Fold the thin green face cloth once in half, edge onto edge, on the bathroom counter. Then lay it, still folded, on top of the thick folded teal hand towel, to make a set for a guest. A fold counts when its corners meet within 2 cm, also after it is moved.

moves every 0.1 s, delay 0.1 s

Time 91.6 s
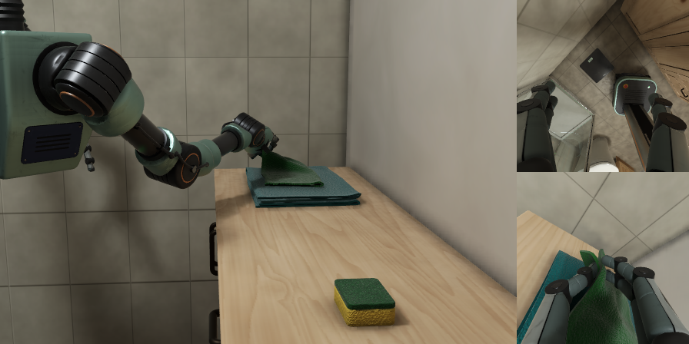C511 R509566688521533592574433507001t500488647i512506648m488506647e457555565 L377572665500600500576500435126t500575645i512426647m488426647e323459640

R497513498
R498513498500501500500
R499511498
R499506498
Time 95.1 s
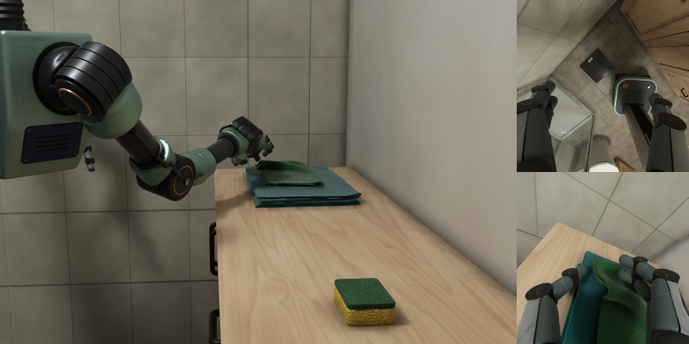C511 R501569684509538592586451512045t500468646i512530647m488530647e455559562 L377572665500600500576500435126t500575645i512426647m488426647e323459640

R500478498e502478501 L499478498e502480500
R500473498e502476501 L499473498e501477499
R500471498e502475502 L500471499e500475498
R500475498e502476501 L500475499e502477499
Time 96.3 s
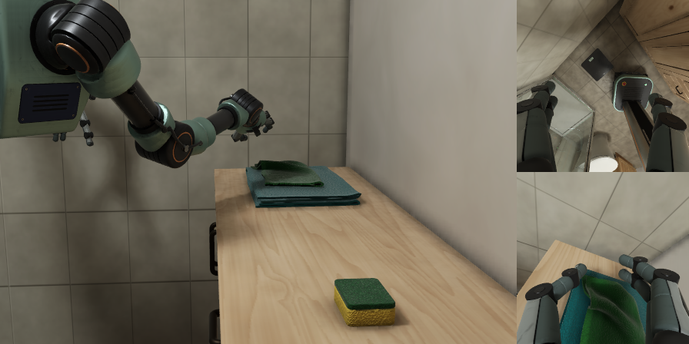C511 R501552684509538592586451512045t500468646i512530647m488530647e455542562 L377554665500600500576500435126t500575645i512426647m488426647e323442640

R503498493500502506500m500494500
R506499490499505509500t500505500i500495500m500494500
R507498487499507512500i500498499m500498499
R507498485499507514500t500505499i500496499m500496499
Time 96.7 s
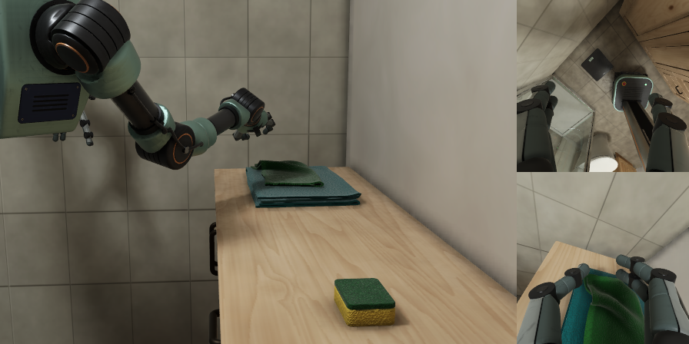C511 R502552681510540591591460507035t500473646i512526647m488525647e455544560 L377554665500600500576500435126t500575645i512426647m488426647e323442640

R508498484499508516500t500502500i500498500m500498500
R509499483498509517500t500505499i500497500m500496500
R510499483498509517500t500501500i500500501m500499500
R509499483497508516500t500499500m500501500
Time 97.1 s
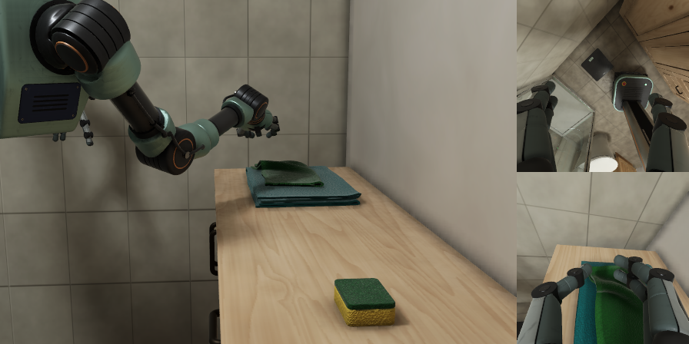C511 R506552674511544589598483496028t500477645i512523646m488522647e457546558 L377554665500600500576500435126t500575645i512426647m488426647e323442640

R508499483497508516500m500501500
R508499483497509516500m500501500
R507500483497509516500
R507499483496509516500
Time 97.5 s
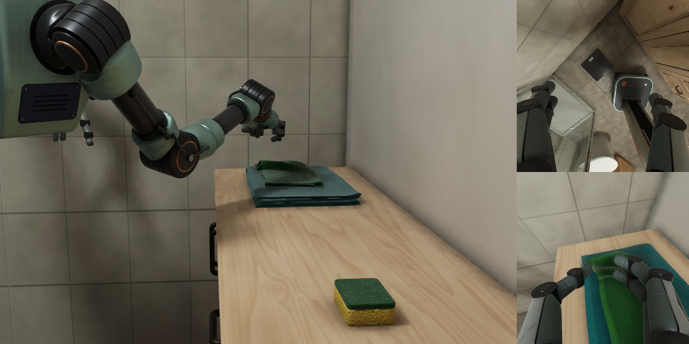C511 R510552667511551585598506484030t500476645i512524647m488523647e459547556 L377554665500600500576500435126t500575645i512426647m488426647e323442640

R508500483496509516500
R507499484496509516500
R507500483496510516500
R507499483495510515500
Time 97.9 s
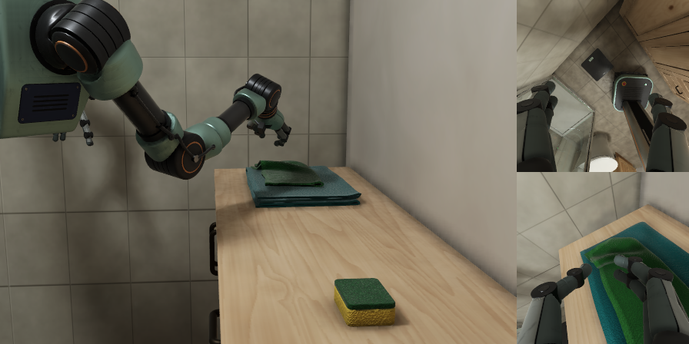C511 R513553661509558581591528469030t500476645i512524647m488523647e462547554 L377554665500600500576500435126t500575645i512426647m488426647e323442640

R506500483495510515500
R506500483495510514500
R506501482495511514500
R506503481494511514500
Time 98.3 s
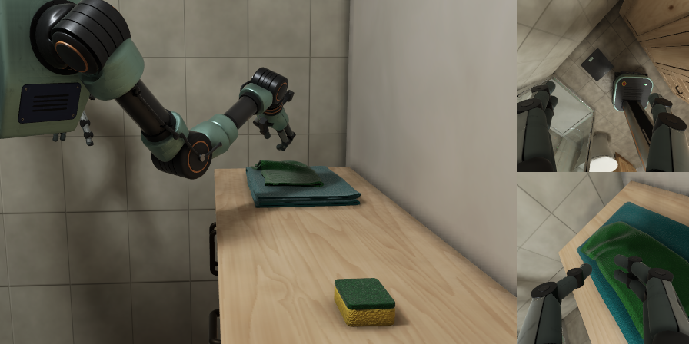C511 R515554654508566575577544454030t500476645i512524647m488523647e466547552 L377554665500600500576500435126t500575645i512426647m488426647e323442640

R507505480494511514500
R506505481495512513500
R505506480494512513500
R504508480494512513500
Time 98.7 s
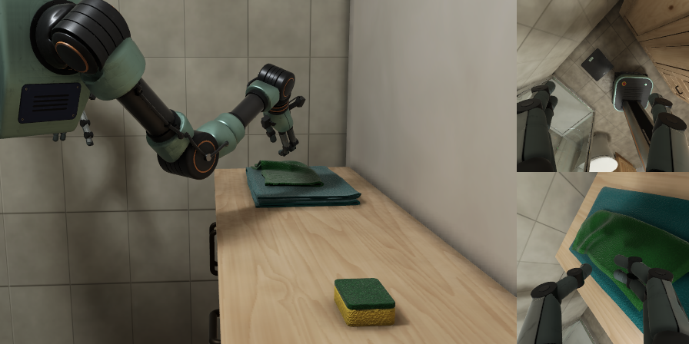C511 R518556645506573568557553437030t500476645i512524647m488523647e469547550 L377554665500600500576500435126t500575645i512426647m488426647e323442640

R504509481495512513500 L499499499
R504510481495512513500
R504511480494513513500
R503511480495513512500
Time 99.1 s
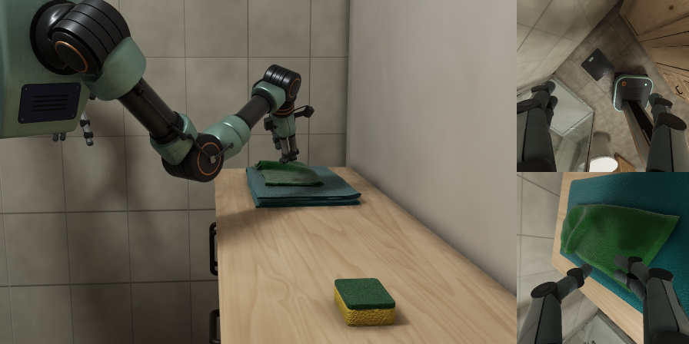C511 R520561637503580561533556424030t500476645i512524647m488523647e472548546 L377554665500600500576500435126t500575645i512426647m488426647e323442640

R503511480495513512500
R502510483496511510500
R502508486497509508500
R501506490498506506500
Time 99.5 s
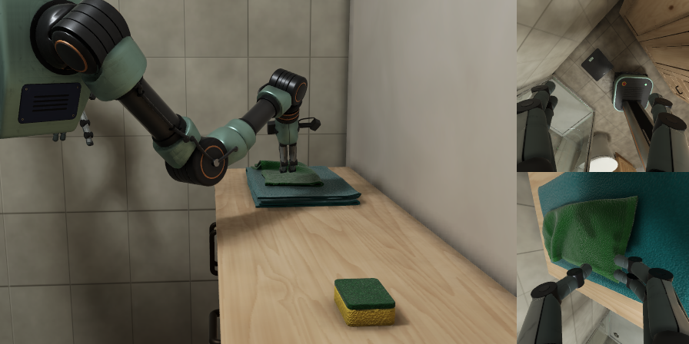C511 R521566630500584555510555417030t500476645i512524647m488523647e473550542 L377554665500600500576500435126t500575645i512426647m488426647e323442640

R501503494498504504500
R500501496
R500499498
hold
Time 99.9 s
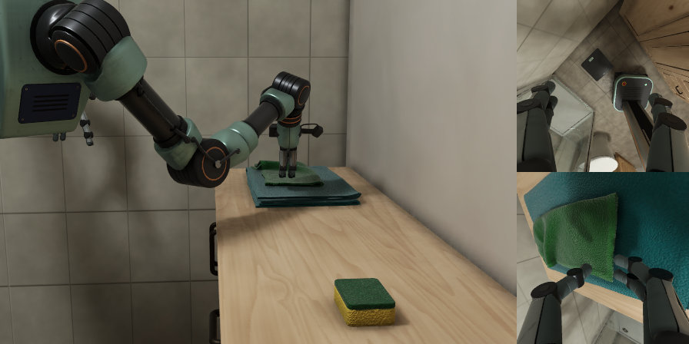C511 R521567628499585553502553415030t500476645i512524647m488523647e474550542 L377554665500600500576500435126t500575645i512426647m488426647e323442640

hold
hold
hold
R499499500
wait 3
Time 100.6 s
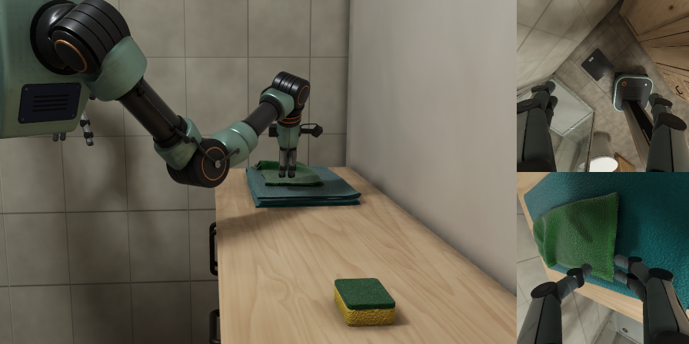C511 R521567628499585553503553415030t500476645i512524647m488523647e474550542 L377554665500600500576500435126t500575645i512426647m488426647e323442640

R500500499t500496500i500503499m500504500
R501502501498499501500
R501503502496498501500i500503500
R500503503495498501500
R500504503495499501500
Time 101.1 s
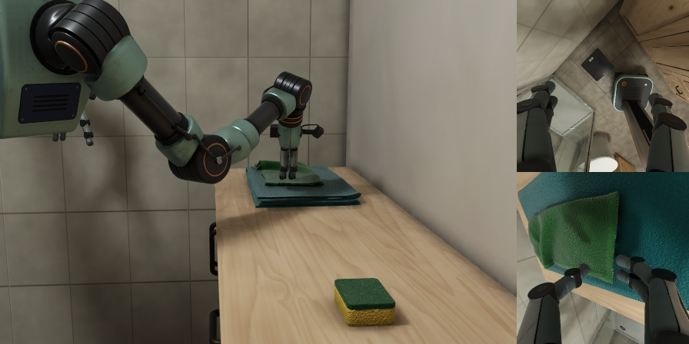C511 R521569629496587549504549413037t500472645i512527647m488527647e475547545 L377554665500600500576500435126t500575645i512426647m488426647e323442640

R500503503495499501500
R500503503496498501500
R501503502496498501500
R501503502495499501500
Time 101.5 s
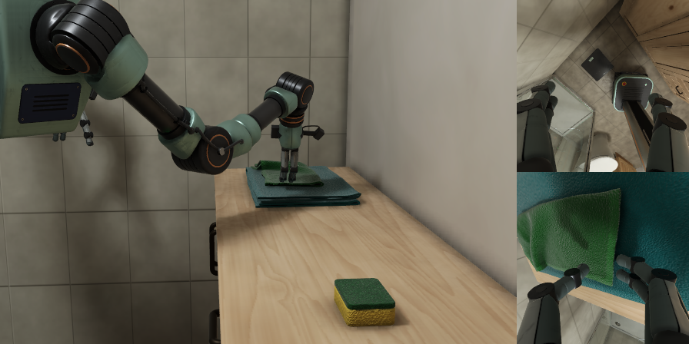C511 R522571631494590542505543410038t500472645i512527647m488527647e476543549 L377554665500600500576500435126t500575645i512426647m488426647e323442640

R500503502495499501500
R500504502496498500500
R500503501
R499503499500500500500
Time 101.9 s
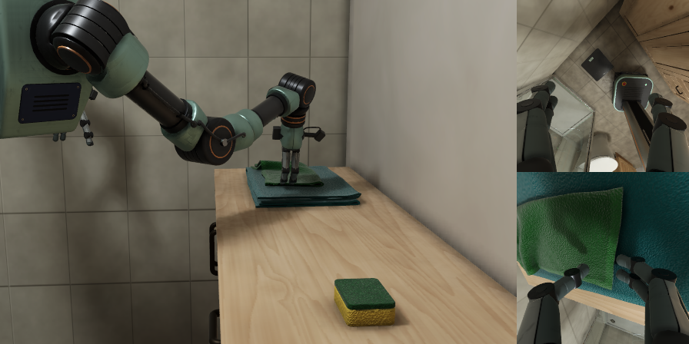C511 R522573632492593537507537407038t500472645i512527647m488527647e476540552 L377554665500600500576500435126t500575645i512426647m488426647e323442640

R499504498
R500504498
R500503499
R500503499
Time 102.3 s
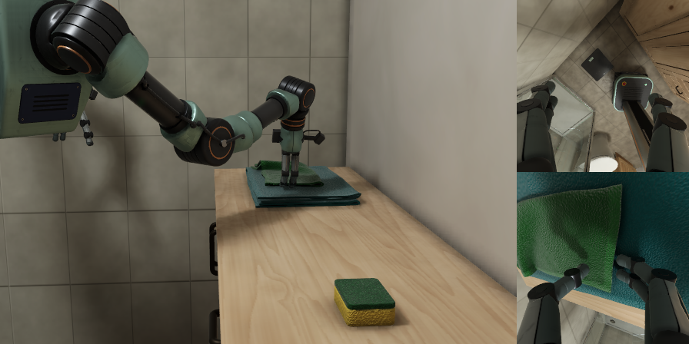C511 R522575632492593537506538408038t500472645i512527647m488527647e476540551 L377554665500600500576500435126t500575645i512426647m488426647e323442640

R500504499
R500504498
R500504498
R499503498
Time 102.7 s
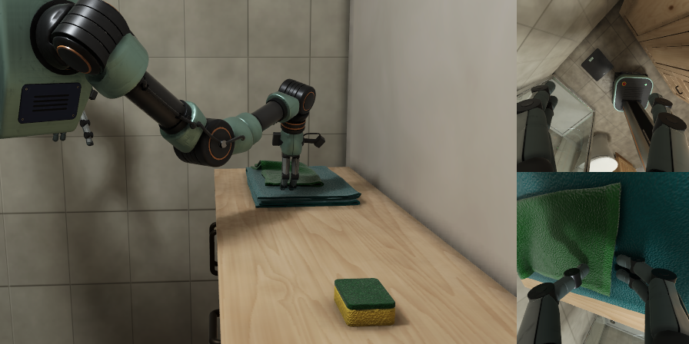C511 R522577632492593537506538408038t500472645i512527647m488526646e476541551 L377554665500600500576500435126t500575645i512426647m488426647e323442640

hold
Ri500501500
R500500499
Rm500502500
R500501499i500502500
R500503499
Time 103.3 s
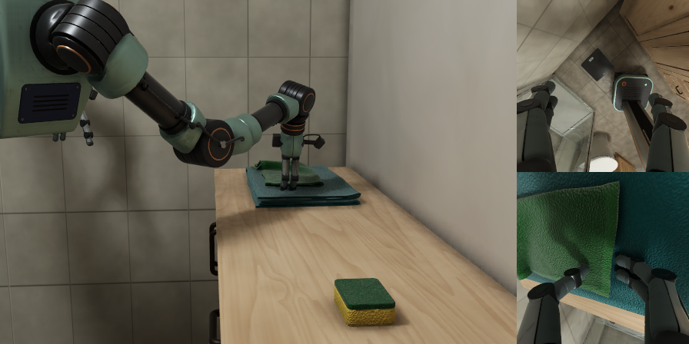C511 R522577632492593537506538408037t500472645i512526646m488526646e476541551 L377554665500600500576500435126t500575645i512426647m488426647e323442640

R500503499t500504500i500496500m500497500
R500503500
R500503502t500504500m500497501
R500502503t500504500i500497501m500497501
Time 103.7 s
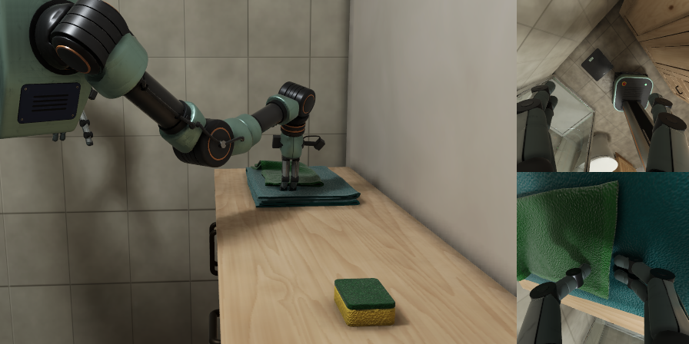C511 R522578632492593537506537407030t500475645i512523646m488523646e476541551 L377554665500600500576500435126t500575645i512426647m488426647e323442640

R500502503t500504500i500497501m500497501
R500502503t500504500i500497500m500496500
R500502502t500504500i500496500m500495500
R500502502t500504500i500496500m500496500
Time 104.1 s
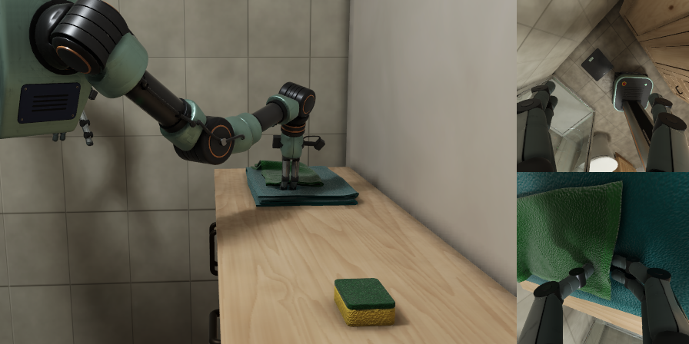C511 R522578633492593537506537407022t500480645i512519646m488519646e476540552 L377554665500600500576500435126t500575645i512426647m488426647e323442640

R500502503t500505500m500496500
R500501503t500505500i500497501m500496500
R500500503t500505500i500497501m500496501
R501500503t500506500i500496501m500496501
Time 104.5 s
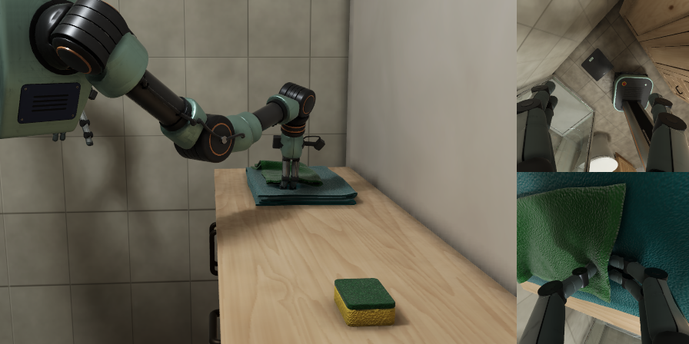C511 R522578635492593537506537407015t500483646i512517647m488515647e476539553 L377554665500600500576500435126t500575645i512426647m488426647e323442640

R501500502t500506500i500495500m500495500
R500499501t500506499i500494499m500494499
R500497500t500507499i500493499m500494499
R500495499t500507499m500494500
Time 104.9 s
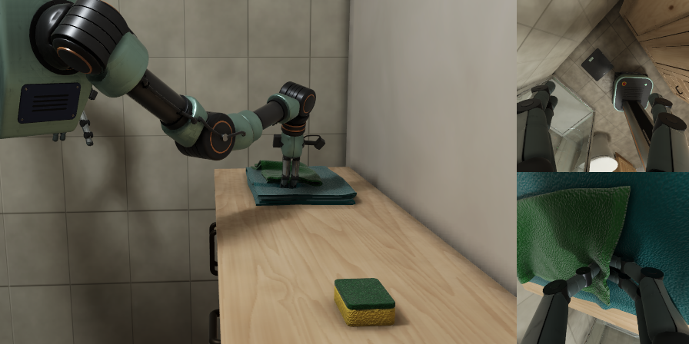C511 R522578635492593537506537407007t500487646i512513647m488511647e476538554 L377554665500600500576500435126t500575645i512426647m488426647e323442640

R500493499t500502499i500494500m500494500
R500492498i500493499m500493499
R500492498i500493499m500492499
R500493498i500492499m500492499
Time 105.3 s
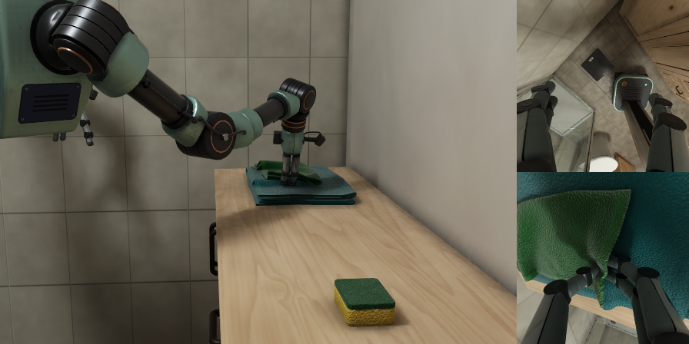C511 R522575635492593537506538408005t500486647i512510648m488507648e477537554 L377554665500600500576500435126t500575645i512426647m488426647e323442640

R500494498i500492499
Ri500492499m500494498
Rt500506498i500495498
Rt500510496i500493496m500492496
Rt500514495i500491495m500489495
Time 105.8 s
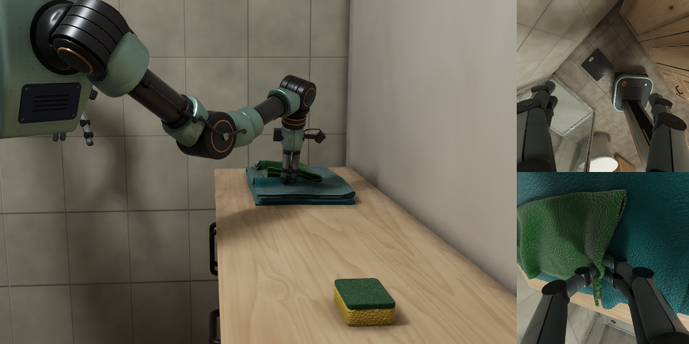C511 R522574635492593537506538408004t500485647i512507648m488505648e477537554 L377554665500600500576500435126t500575645i512426647m488426647e323442640

R499499498
Rt500513495
hold
hold
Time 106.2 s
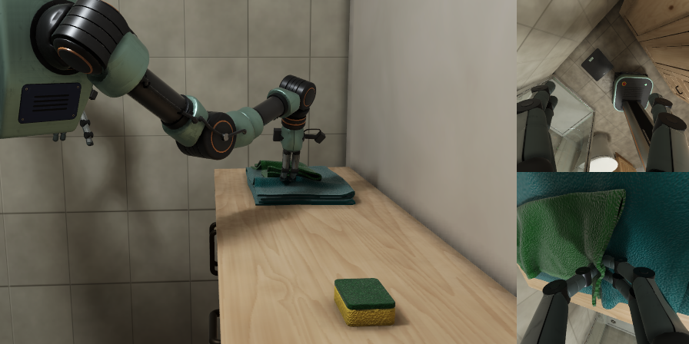C511 R522574635492593537506538408002t500486647i512506648m488504648e477538553 L377554665500600500576500435126t500575645i512426647m488426647e323442640

R500495498502500500500
R500491496503500500500
R501490493504500499500
R501491492505501499500
R501493490505501499500
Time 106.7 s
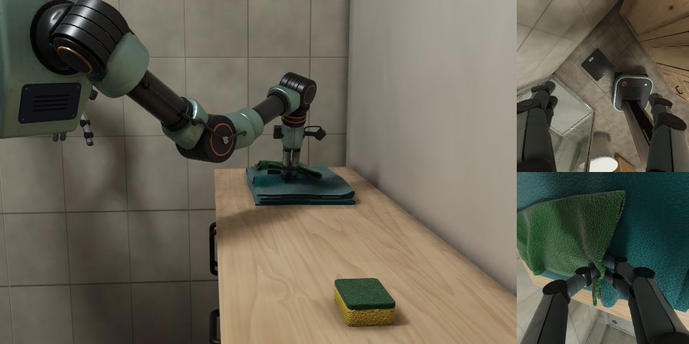C511 R523571634493591541506542409002t500486647i512506648m488504648e477541550 L377554665500600500576500435126t500575645i512426647m488426647e323442640

R501496488505500500500
R502498487505500500500
R502498487505501500500
R502499486505501500500
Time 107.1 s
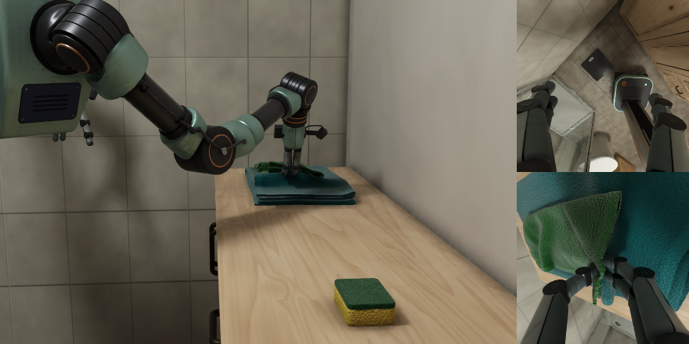C511 R523570629494587548506548413002t500486647i512506647m488504648e477546544 L377554665500600500576500435126t500575645i512426647m488426647e323442640

R502500486505500499500
R502502487505500499500
R502503488505500500500
R502504488505501500500
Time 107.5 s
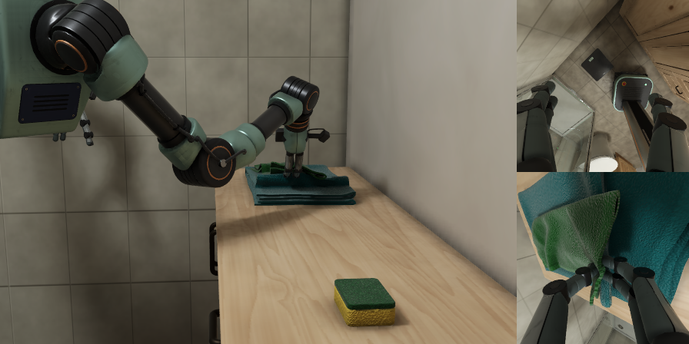C511 R524571624495584554506555416002t500486647i512506647m488504648e477551537 L377554665500600500576500435126t500575645i512426647m488426647e323442640

R501504490505501499500
R500503493
hold
hold
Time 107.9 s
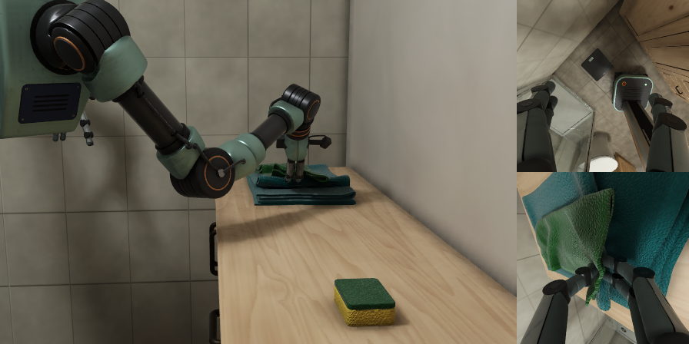C511 R525572621496581559505559419002t500486647i512506647m488504648e477553532 L377554665500600500576500435126t500575645i512426647m488426647e323442640

hold
hold
hold
hold
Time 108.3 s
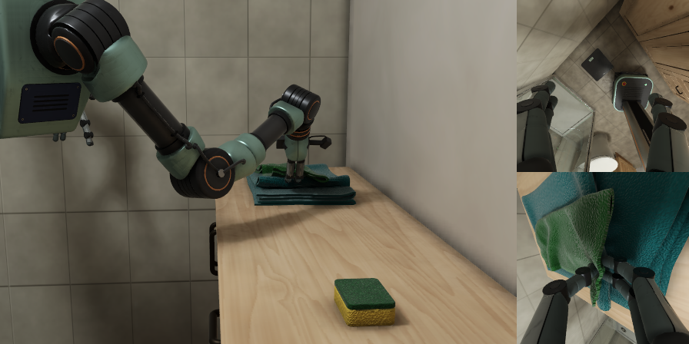C511 R525572621496581559505559419002t500486647i512506647m488504648e477553532 L377554665500600500576500435126t500575645i512426647m488426647e323442640

hold
R500500499503501500500
R500502498507501499500
R499503498510502498500
R499503499510502498500
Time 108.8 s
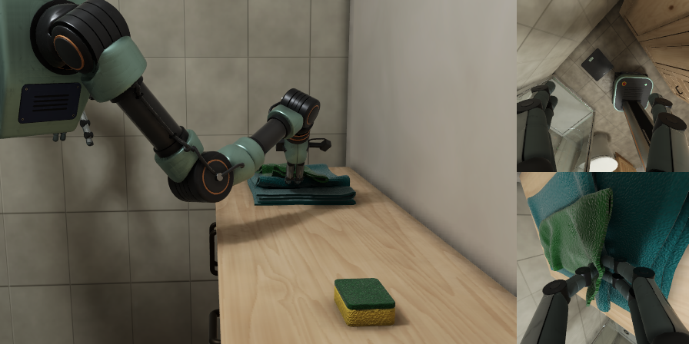C511 R525573621499576565505565424001t500486647i512505647m488504648e475556528 L377554665500600500576500435126t500575645i512426647m488426647e323442640

R498503501508502499500
R498502503506501499500
R498502505504501499500
R498501506503501500500
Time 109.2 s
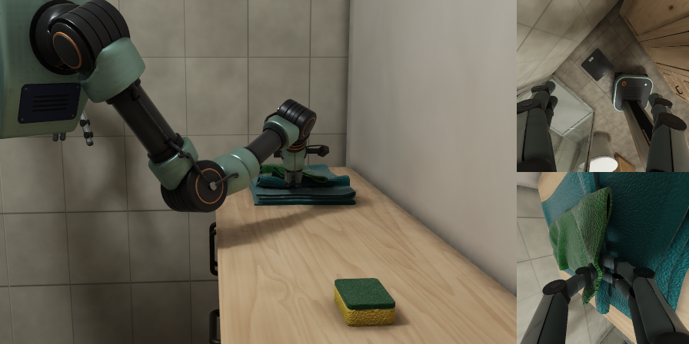C511 R524574623501569572505572431001t500486647i512505647m488504648e473559525 L377554665500600500576500435126t500575645i512426647m488426647e323442640

R498500505
R499500505501500499500
R499500505501500499500
R498500505
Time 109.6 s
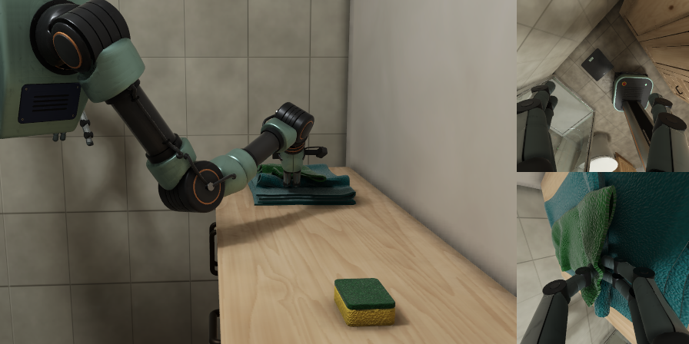C511 R524575626502568573505573432001t500486647i512505647m488504648e472559526 L377554665500600500576500435126t500575645i512426647m488426647e323442640

R498500505
R498500505
hold
hold
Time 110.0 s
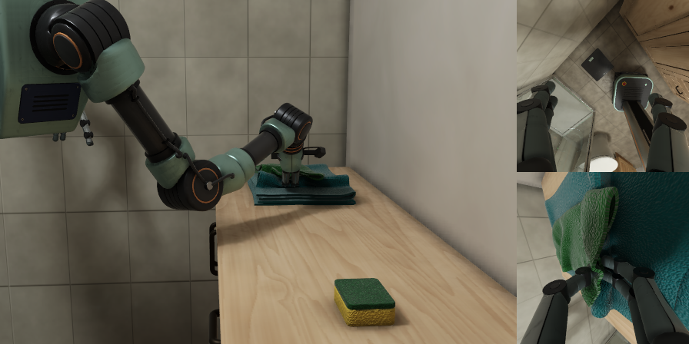C511 R523575628502568573505573432001t500486647i512505647m488504648e471558528 L377554665500600500576500435126t500575645i512426647m488426647e323442640

R500499499
hold
R500499499
R501497497499500500500
R501494494
R502492493498500500500
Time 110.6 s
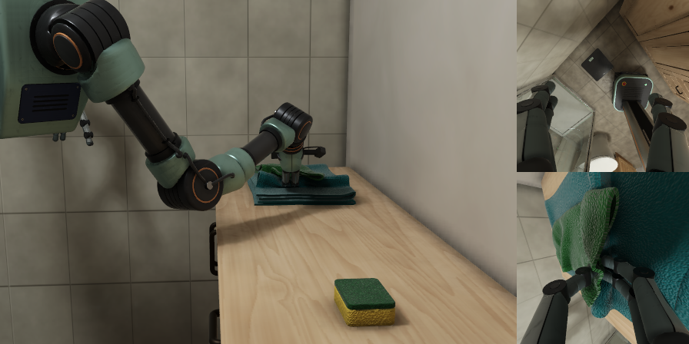C511 R523574627502569573505572431001t500486647i512505647m488504648e472558528 L377554665500600500576500435126t500575645i512426647m488426647e323442640

R502491494498499501500
R501490495498499501500
R501490496498500500500
R501489497497500500500
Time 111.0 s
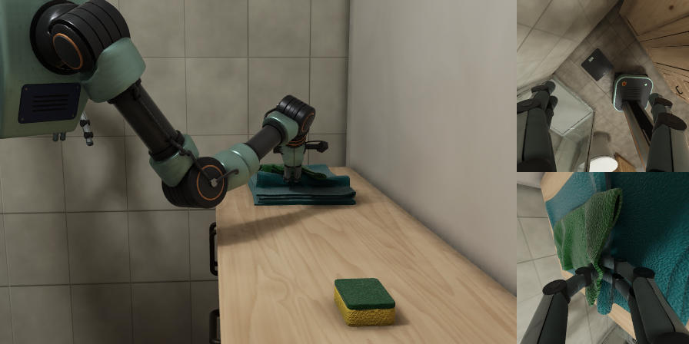C511 R524571625500571570504570429001t500486647i512505647m488504648e474557528 L377554665500600500576500435126t500575645i512426647m488426647e323442640

R500489498497499501500
R500490498498499501500
R500490498498499500500
hold
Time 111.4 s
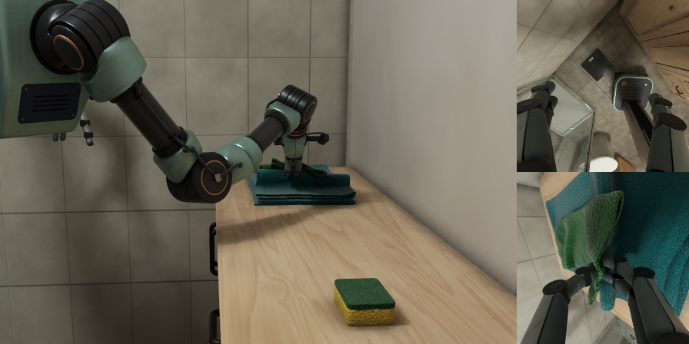C511 R524567625499574568505568426001t500486647i512505647m488504648e476555531 L377554665500600500576500435126t500575645i512426647m488426647e323442640

hold
hold
hold
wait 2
R499502498502501500500
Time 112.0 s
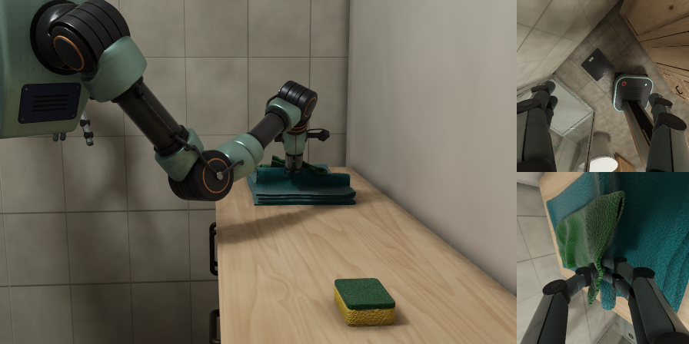C511 R524566625499574567505567426001t500486647i512505647m488504648e476554531 L377554665500600500576500435126t500575645i512426647m488426647e323442640

R499505497504501500500
R499508495505500500500
R499508495505500500500
R499507496505501500500
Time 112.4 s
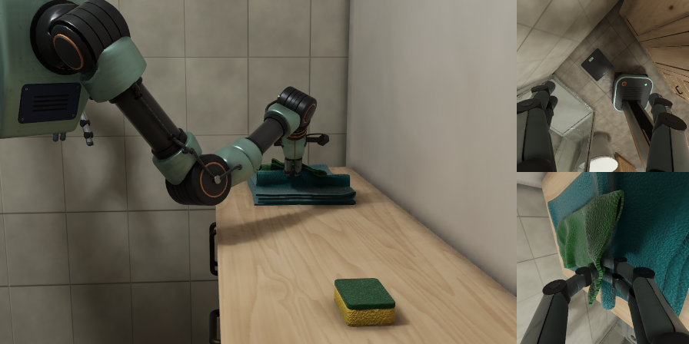C511 R524569624499571571504571429001t500486647i512505647m488504648e475557526 L377554665500600500576500435126t500575645i512426647m488426647e323442640

R499506497504501500500
R498503499503500500500t500508496i500498498m500497497
R499499500t500499498i500507499m500508499
R499496501t500494499i500514500m500515499
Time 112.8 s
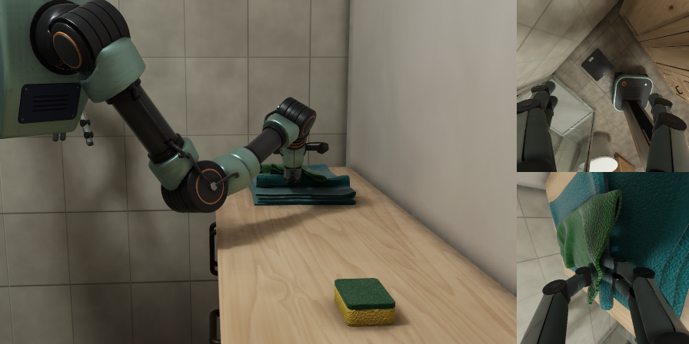C511 R524571623500567574504574433002t500486646i512506647m488504647e473559524 L377554665500600500576500435126t500575645i512426647m488426647e323442640

R499495502t500492500i500514500m500516500
R499495502t500493500
R500496501t500497500i500504500m500505500
R500496501
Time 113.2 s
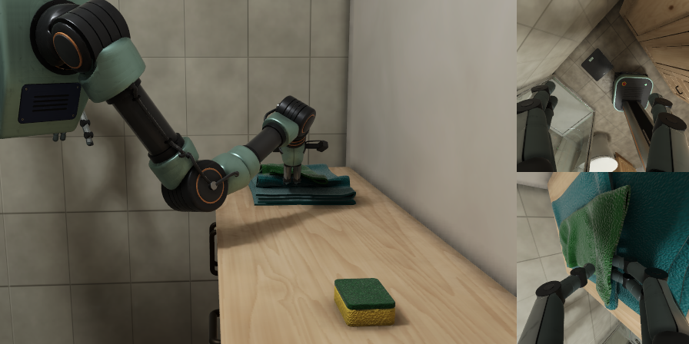C511 R524570624500567574504574433024t500479646i512520647m488520647e474558525 L377554665500600500576500435126t500575645i512426647m488426647e323442640

R499496501
hold
hold
R500499499
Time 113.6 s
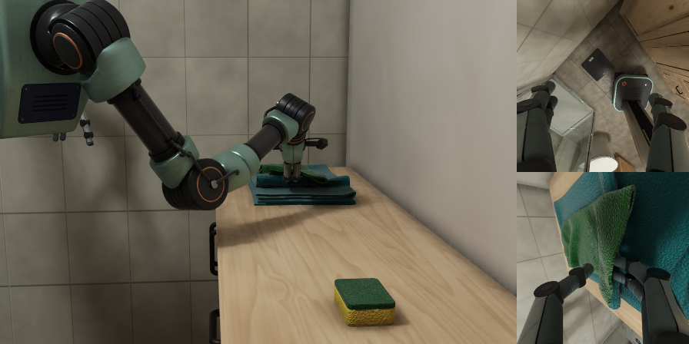C511 R524569625500567574504574433025t500478646i512520647m488520647e474558526 L377554665500600500576500435126t500575645i512426647m488426647e323442640

hold
Rt500505500i500496500m500496500
R500497500t500504499i500498499m500498499
R499495502t500503500i500497500m500497500
R499494503t500503499
R499493503t500505498i500496499m500496499
R500494501t500501500i500499500m500499500
